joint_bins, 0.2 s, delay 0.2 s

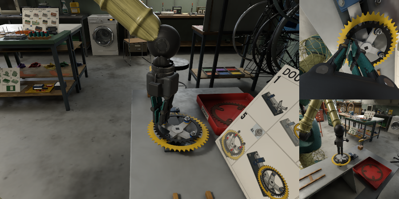R joints 149 -14 -46 123 41 -50 116, 528 -474 968, 0 -1 -100, -4 -100 1, 8. Torso joints 507. Base. Camera 75 -714 1312, 74 47 -48, 53 -85 0

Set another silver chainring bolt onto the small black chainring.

129 128 130 128 127 128 188 17 127 128 128 128
